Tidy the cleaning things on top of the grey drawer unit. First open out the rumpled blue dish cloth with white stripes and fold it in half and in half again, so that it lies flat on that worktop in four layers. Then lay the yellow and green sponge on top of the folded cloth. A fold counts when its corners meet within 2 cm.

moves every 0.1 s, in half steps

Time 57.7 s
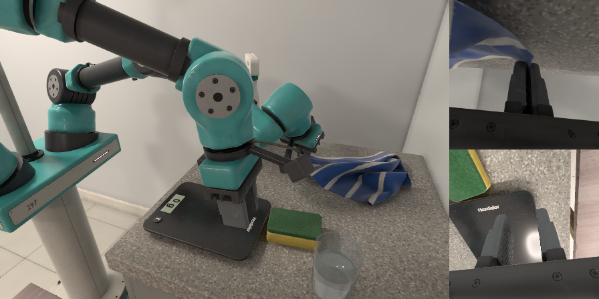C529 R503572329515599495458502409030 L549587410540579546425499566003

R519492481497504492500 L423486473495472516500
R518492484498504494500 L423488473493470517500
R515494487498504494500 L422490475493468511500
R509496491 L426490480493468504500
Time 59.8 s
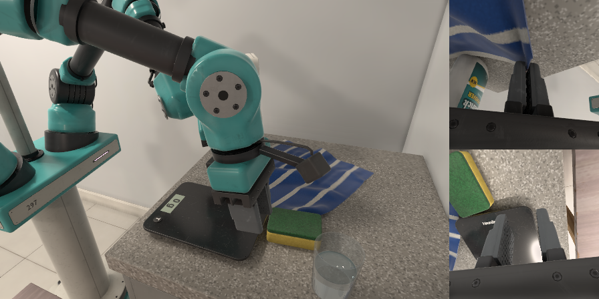C529 R508570325520598494455503411030 L495583403506593537401511490003

R521506525506506498490 L500502500488500496500
R536512545507510496500 L502502499478498492500
R547514558509512495485 L501502497471498489500
R554516568511516494500 L502502499466498486500
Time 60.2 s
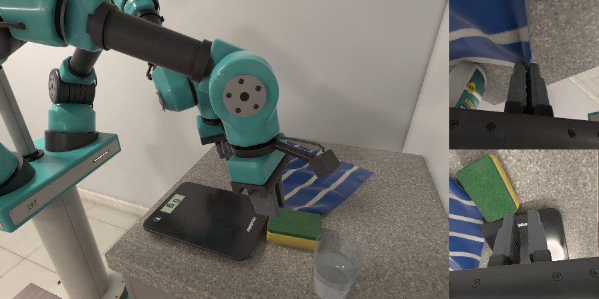C529 R515572334522598497450509414012 L495584403511597523402514487003

R558518573513516494487 L500502500463496485500
R560518573513516494500 L500502500461496485500
R559518571513516494500 L500500500461498485500
R554522566511512494500 L502500499464498487500
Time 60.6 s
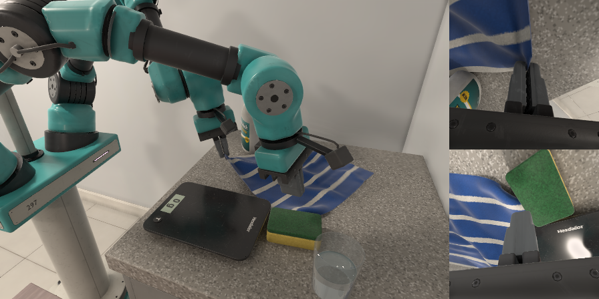C529 R527576349526596504440519422000 L495584403522598497404521480003

R546526561509510495500 L502500499464496487500
R535528549 L502500499466496488500
R525530536502502499500 L503498501471498489500
R521532533 L502498499475498489500
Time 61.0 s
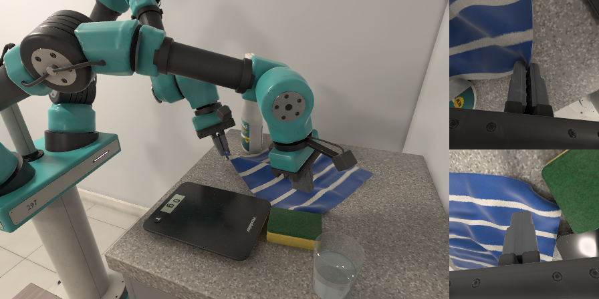C529 R536583361528596506437523426000 L495584403532591472407524472003

R520534535 L500500500480498492500
R518532530 L496502499488500496500
R513526521
R506516513
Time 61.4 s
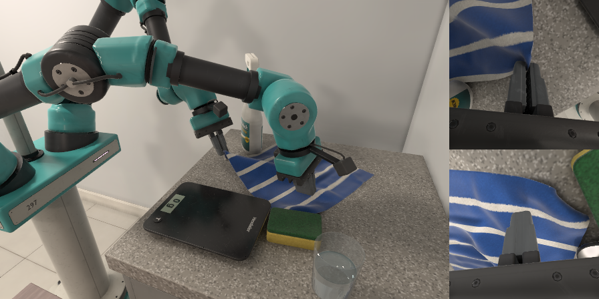C529 R539589367528596506437523426000 L495584403534588466408524470003

R504506505 L503500501498500501500
hold
hold
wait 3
R500508500
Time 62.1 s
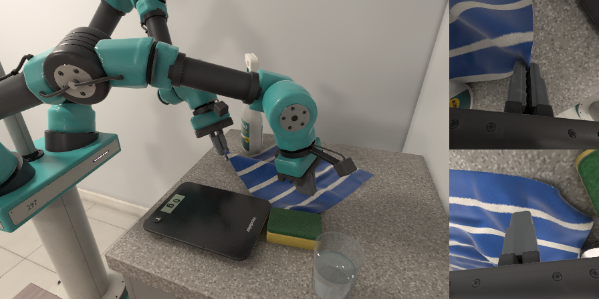C529 R540589367528596506437524426000 L495584403534587466408524469003

R497518499
R497528499
R497530499
R499524498
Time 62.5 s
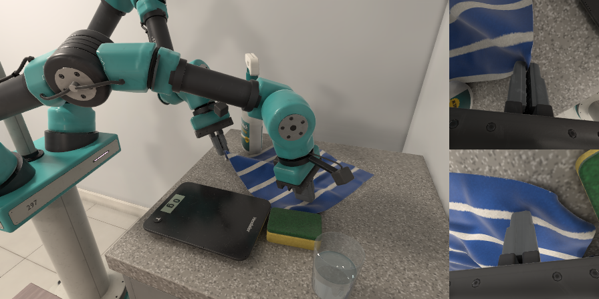C529 R539595367528596506437523426000 L495584403534587466408524470003

R499514498
R502506506
R502506512
R504506524
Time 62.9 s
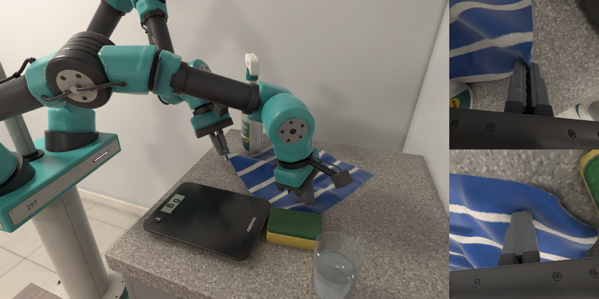C529 R540596368528596506437524426000 L495584403534587466408524470003

R506506532
R507506540
R508506542
R507506540
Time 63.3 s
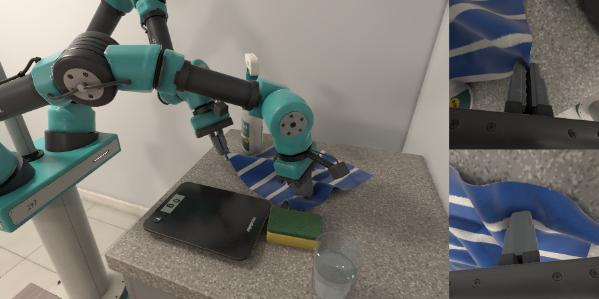C529 R541596375528596506437523426000 L495584403534587466408524469003

R506506536
R504506530
R503506520
R501500510
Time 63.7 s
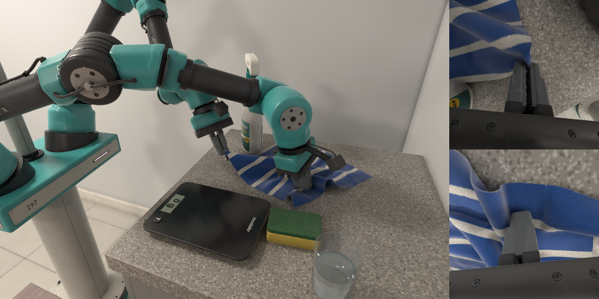C529 R542596381528596506437524426000 L495584403534587466408524470003

R499490504
R499476498498502501500
R495464491496502501513
R487468479489502506500
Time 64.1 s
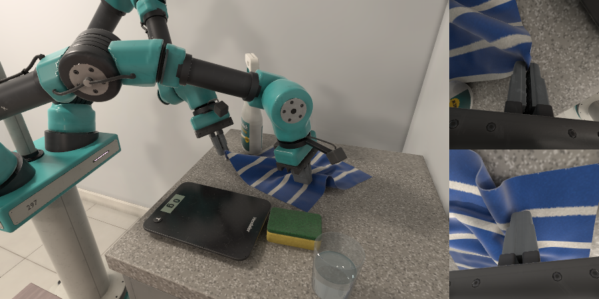C529 R541591381528596505436522426000 L495584403534587466408524470003

R479478467485504511525
R472486459481506513500
R470490455479508513512
R476494466483506512500
